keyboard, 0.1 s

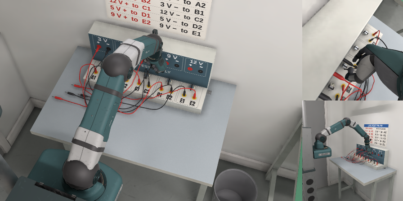R 0 1372 1099, -50 78 38, 76 60 -24, 12, tips 17 28 107, 17 67 108, 6 43 74. Base. Camera 1517, 0 83 55, 100 0 0

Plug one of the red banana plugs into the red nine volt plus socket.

> d3 r8 s5 e1 x3 thumb 1 2 -2 index 1 -2 -1 middle 0 0 -1
